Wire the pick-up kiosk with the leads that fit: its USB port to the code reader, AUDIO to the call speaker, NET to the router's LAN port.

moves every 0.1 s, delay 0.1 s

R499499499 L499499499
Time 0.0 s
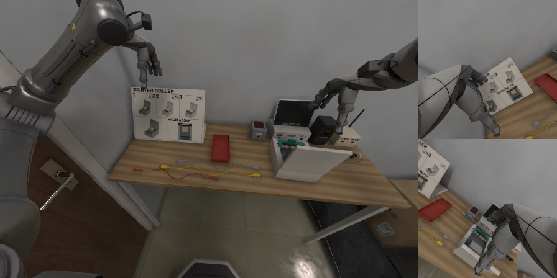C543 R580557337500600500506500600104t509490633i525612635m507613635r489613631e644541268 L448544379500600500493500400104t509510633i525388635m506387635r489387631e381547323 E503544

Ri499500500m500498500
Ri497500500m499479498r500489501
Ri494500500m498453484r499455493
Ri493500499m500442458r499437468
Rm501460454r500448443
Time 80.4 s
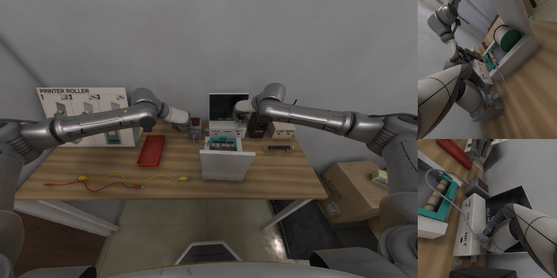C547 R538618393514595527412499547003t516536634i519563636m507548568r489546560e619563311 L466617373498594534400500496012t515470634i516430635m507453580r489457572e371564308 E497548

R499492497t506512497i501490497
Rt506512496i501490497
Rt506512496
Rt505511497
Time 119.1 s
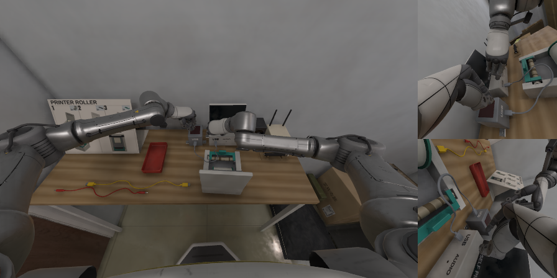C547 R505628383506582558400501509019t514526634i516576635m507547580r489544571e605583315 L471621381512599513413516453000t518454634i518445636m507452568r489453560e374572308 E497548

R494480500493515502500 L471502497503487506500t503473487
R494483500494516502500 L471502498502487506500t503473487
R494484499495517502500 L472504498501486506500t503473487
R493485498496517501500 L473506499501486507500t503473487
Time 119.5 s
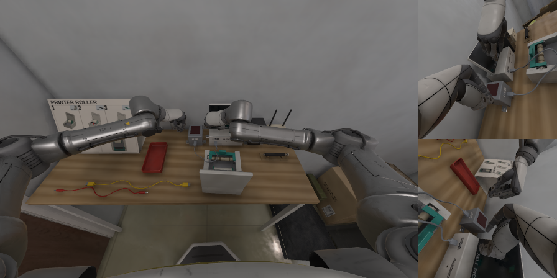C547 R503620383515588546405499531019t514526634i516576635m507547580r489544571e599584319 L459622381501598518423512437000t518454634i518445636m507452568r489453560e369575302 E497548

R493486499496517501500 L474506500502486507500t503473487
R493488499496517501500 L473504502502486507500t503473487
R493489499497517501500 L473504502501486506500t503473487
R493490499498517502500 L473503501501487506500t503473487
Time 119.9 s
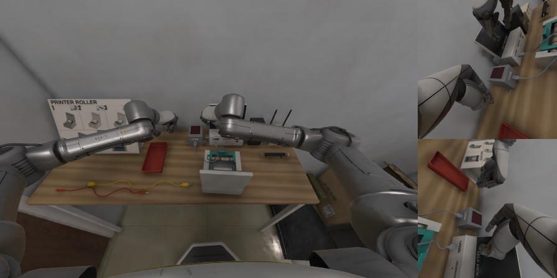C547 R501615382523591536416500554019t514526634i516576635m507547580r489544571e591585323 L447625382488598518437507423000t518454634i518445636m507452568r489453560e367578298 E497548

R494492499498517502500 L473504500501486507500t503473487
R494492498498517501500 L474504500501486507500t503473487
R494492499499517501500 L476504501501486506500t503473487
R493492500499517501500e477499508 L475503502500486506500t503473487e501501501
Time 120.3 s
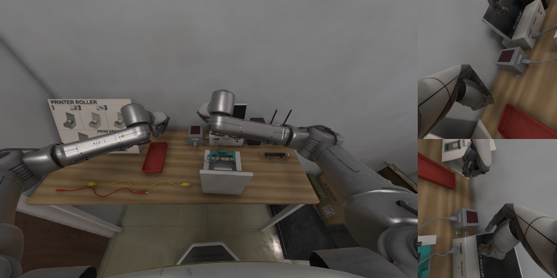C547 R498612381528592526432500574019t514526634i516576635m507547580r489544571e582587326 L435627383476596516453503412000t518454634i518445636m507452568r489453560e366580296 E497548

R493493500499517501500 L475504502500486506500t503473487
R494494500499517501500 L476504502500486506500t503473487
R495496499499514501500 L481504500500489505500t503473487
R497497499499510501500 L486502500501492504500t503473487
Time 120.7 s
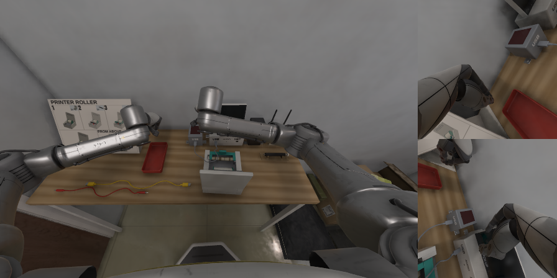C547 R496610381531593518450500587019t514526634i516576635m507547580r489544571e575587328 L425629384468594511470501405000t518454634i518445636m507452568r489453560e366580296 E497548

R499498498500505501500 L493500499501495502500t503473487
L499499499500498501500t503473487
Lt503473487
Lt503473487
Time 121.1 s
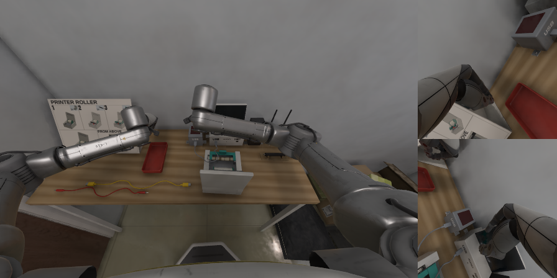C547 R495609381531594514459500591019t514526634i516576635m507547580r489544571e571587329 L421630384464593508478500402000t518454634i518445636m507452568r489453560e366581296 E497548

Lt503473487
Lt503473487
R501499499 Lt503473487
R502499499 Lt503473487
Lt503473487
R502499499 Lt503473487
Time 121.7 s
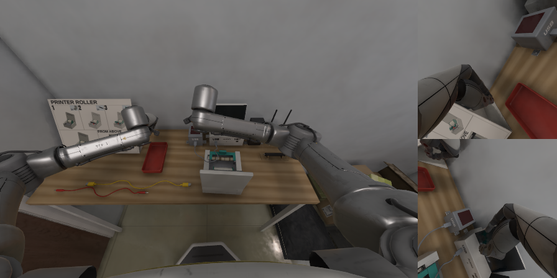C547 R495609381532594514458500591019t514526634i516576635m507547580r489544571e571587328 L421630384464593508478500402000t518454634i518445636m507452568r489453560e366581296 E497548

Lt503473487
Lt503473487
Re502492503 Lt503473487
Re508476509 Lt503473487
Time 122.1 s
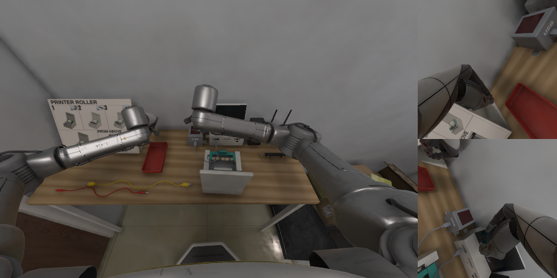C547 R495610381532594514458500591019t514526634i516576635m507547580r489544571e572586329 L421630384464593508478500402000t518454634i518445636m507452568r489453560e366581296 E497548

Re512462513 Lt503473487
Re511456513 Lt503473487
Re508455511 Lt503473487
Re505462509 Lt503473487
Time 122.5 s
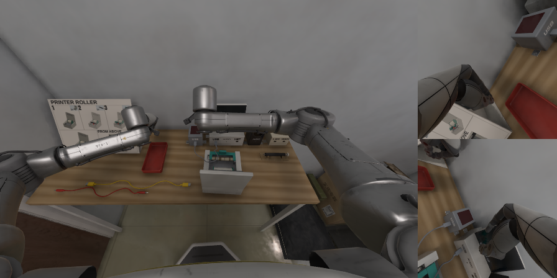C547 R495610381532594515458500591019t514526634i516576635m507547580r489544571e576569334 L421630384464593508478500402000t518454634i518445636m507452568r489453560e366581295 E497548

Lt503473487
Lt503473487
Lt503473487
Lt503473487
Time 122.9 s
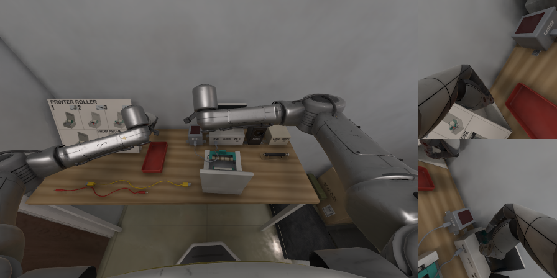C547 R495609381532594514458500591019t514526634i516576635m507547580r489544571e577563335 L421629384464593508478500402000t518454634i518445636m507452568r489453560e366581296 E497548

R501499499500500500500 Lt503473487
Lt503473487 B498501500
Lt503473487 B493506501
Lt503473487 B485513502
Lt503473487 B476520503
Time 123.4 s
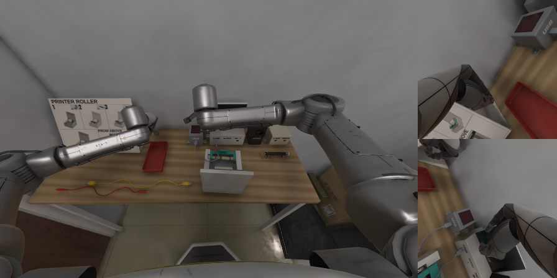C547 R494609381531594514458501591019t514526634i516576635m507547580r489544571e576563333 L420629383463593508478500402000t518454634i518445636m507452568r489453560e365581294 E497548

Lt503473487 B469526504
Lt503473487 B462532505
Lt503473487 B457537506
Lt503473487 B452540506
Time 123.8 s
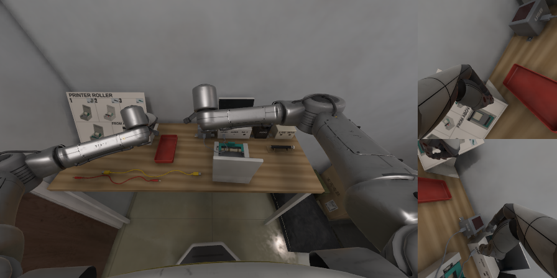C547 R495609381532594514458500591019t514526634i516576635m507547580r489544571e577563335 L421629384463593508478500402000t518454634i518445636m507452568r489453560e366581295 E497548

Lt503473487 B449543506
Lt503473487 B448544507
R501499498 Lt503473487 B447544507
Lt503473487 B448543507
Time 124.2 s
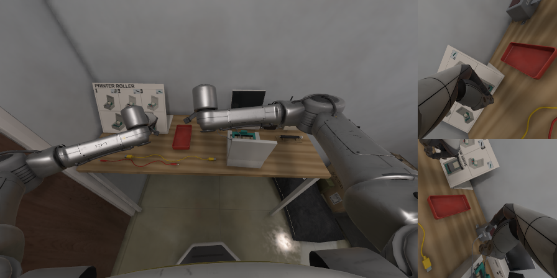C547 R495609381532594514458500591019t514526634i516576635m507547580r489544571e577563335 L421629384464593508478500402000t518454634i518445636m507452568r489453560e366581296 E497548

Lt503473487 B450542507
Lt503473487 B454539506
Lt503473487 B458535505
Lt503473487 B465529505
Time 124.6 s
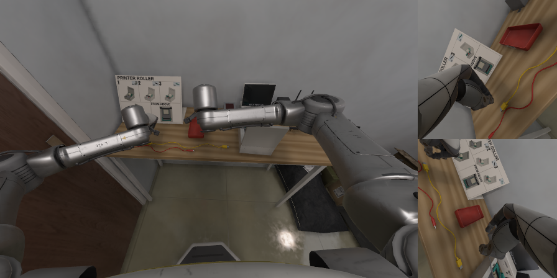C547 R495609382532594514458500591019t514526634i516576635m507547580r489544571e578564336 L421629385464593508478500402000t518454634i518445636m507452568r489453560e367581297 E497548

Lt503473487 B472524504
Lt503473487 B480517503
Lt503473487 B488510501
Lt503473487
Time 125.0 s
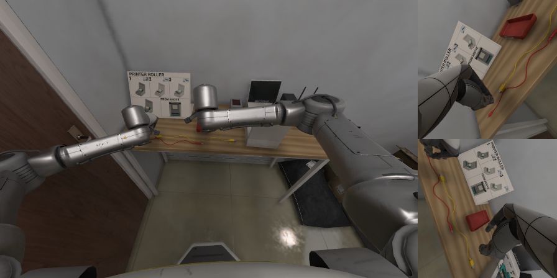C547 R495609382532594514458500591019t514526634i516576635m507547580r489544571e578564336 L422629385464593509478500402000t518454634i518445636m507452568r489453560e368581297 E497548

Lt503473487
Lt503473487
Lt503473487
Lt503473487
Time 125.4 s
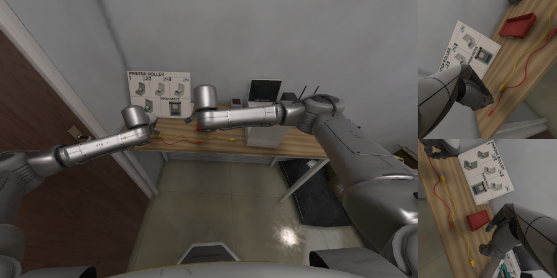C547 R495609381532594514458501591019t514526634i516576635m507547580r489544571e577564334 L421629384464593508478500402000t518454634i518445636m507452568r489453560e366581295 E497548

Lt503473487
Lt503473487
Lt503473487
Lt503473487
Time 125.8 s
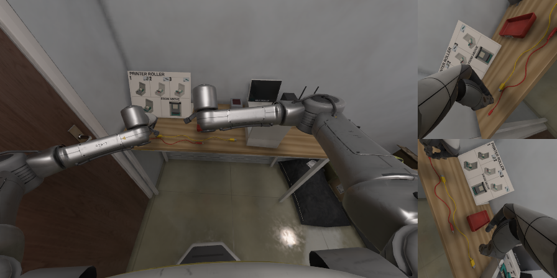C547 R495609381532594514458500591019t514526634i516576635m507547580r489544571e577564335 L421629384464593508478500402000t518454634i518445636m507452568r489453560e366581296 E497548

Lt503473487
Lt503474489
Lt502479491i504521490
Lt499496499i501499500m500500502r500501501
Lt495521503i498471503m500501506r500502504
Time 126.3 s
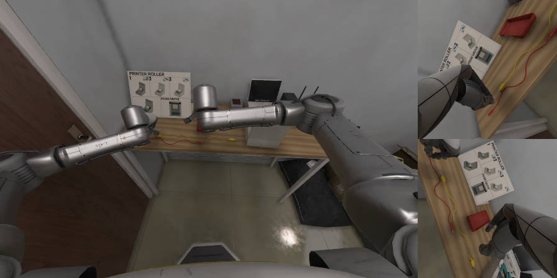C547 R495609381532594514458500591019t514526634i516576635m507547580r489544571e577564335 L421629384464593508478500402000t518454634i518444636m507452568r489453560e366581296 E497548

Lt493541502i497454501m500501506r500501506
Lt493543501i498453498m500501505r500500507
Lt495532497r500501506
Lt497520496i501487497m500500506r500502504
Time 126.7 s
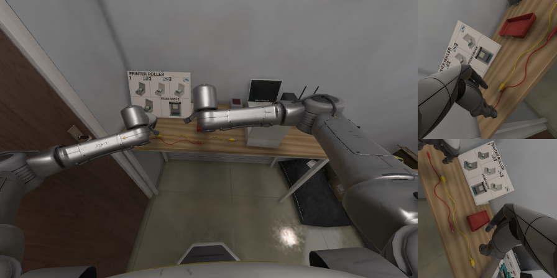C547 R495609381532594514458500591019t514526634i516576635m507547580r489544571e577564335 L421629384464593508478500402054t511495637i516396636m507453575r489454568e366581296 E497548

Lr500502503
Lt499506498
hold
Rt499495501i499507501
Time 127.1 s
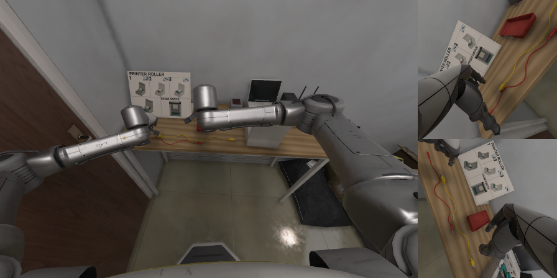C547 R495609381532594514458500591019t514526634i516576635m507547580r489544571e577564335 L421629384464593508478500402073t509509633i516388634m507453580r489457571e366581296 E497548

Rt497483502i499517502
Rt495472500i500528500
Rt496472498i501527498
Rt497481497i501518497
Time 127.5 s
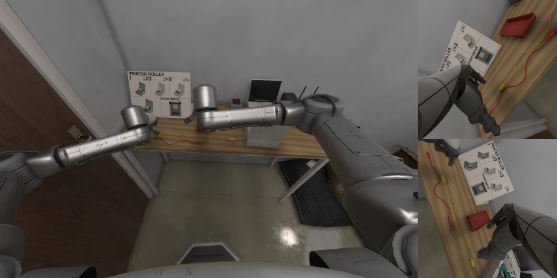C547 R495609381532594514458500591053t511504635i516600637m507547580r489544571e577564335 L421629384464593508478500402074t509510633i516388634m507453580r489457571e366581296 E497548

hold
hold
hold
R499506501500503499500t501505501i500498501 L495502502500499501500t501495501i500502501
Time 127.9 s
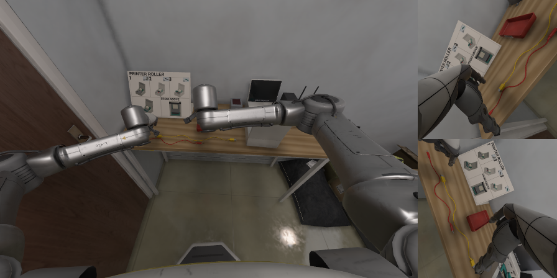C547 R495609381532594514458500591072t509491633i516610635m507547580r489544571e577564335 L421629384464593508478500402074t509510633i516388634m507453580r489457571e366581296 E497548

R496514503501505497500t501509501i500495501 L489505505500499502500t502491501i500506501
R491522505501508496500t502511500i500492500 L484509509501498503500t502489501i500509501
R488526506501510495500t502510500i500490500 L480511512501497504500t502489500i500509500
R487529507501511495500t502510498i500490499 L479513512501497504500t502490498i500509500
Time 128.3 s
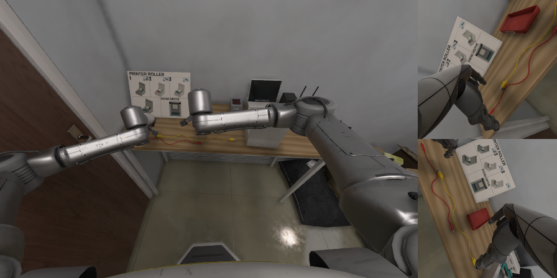C547 R492616383537592511467502594057t511501634i516602636m507547580r489544571e568568336 L415632387460591508480500402059t510499634i517396636m507453580r489457571e367582296 E497548

R488529507502511495500t502510495i500490496 L479514511501497505500t502490495i500510498
R490530507502511494500t503510492i500490493e464513498 L480514509501497505500t503490491i500510494
R491531507502511495500t503510490i500491490 L481514509501497504500t503490490i500510491
R492530507502511495500t502510493i500491492 L481515509501498504500t502490493i500509490
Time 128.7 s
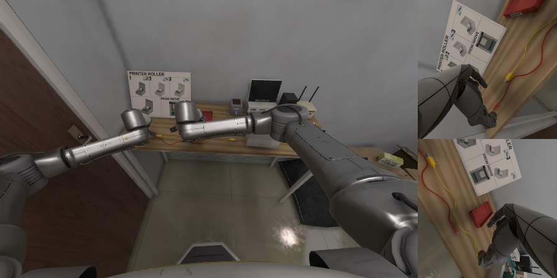C547 R487629386546589506483503599036t513515627i516588630m507547580r489544571e553574335 L406639392454589506485499401038t513485627i517410631m507453580r489457571e368584296 E497548

R492530506502510495500t502509497i501491496 L481516509501498504500t502491497i500509494
R491529506501509496500t501507499i501490498 L482516510501498504500i500510497
R491529505501507497500i501490500 L483518510501498503500i501510500
R491529505502506497500i500495500 L483519510501498503500t500498500i501510500
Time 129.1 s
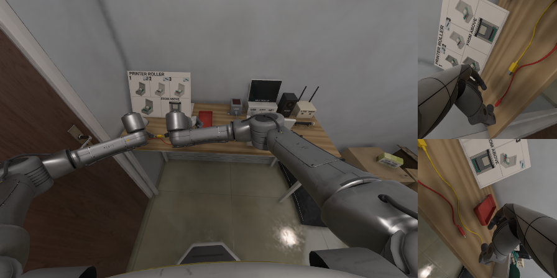C547 R484642389552585499498503600020t516525622i517575624m507547580r489544571e538581331 L398646397450586505488499401022t515475622i517423623m507453580r489457571e371587297 E497548

R492529505502506497500t500503500i500495500 L483518509501498503500t501497500i501505500e509506505
R494523504501505498500 L487515506501499502500t501495500i501504500
R497515503501504499500t501504500 L491510504501499502500i500502500
R499507501t501504500 L496504501501500501500t501496500
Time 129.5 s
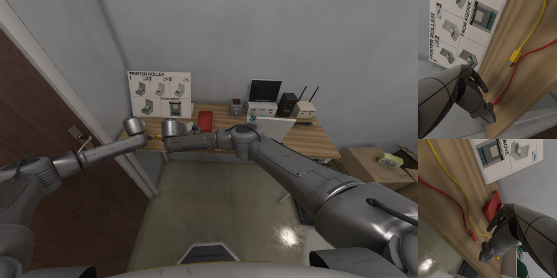C547 R481653392556583495507502600014t516528622i518569624m507547580r489544571e525586326 L391654401447584504491499400014t516471622i518430624m507453580r489457571e374589298 E497548

R501502499501500500500t501504500i500499500 Lt500498500i500503499
Ri501496499 Lt500495499i501506498m500500498r500500498
Rt500501500i500499500 L502499499t500500501i500501500m500499500r500499500
Rt500502500i500498500 Lt500499500i500498501m500500501r500500501
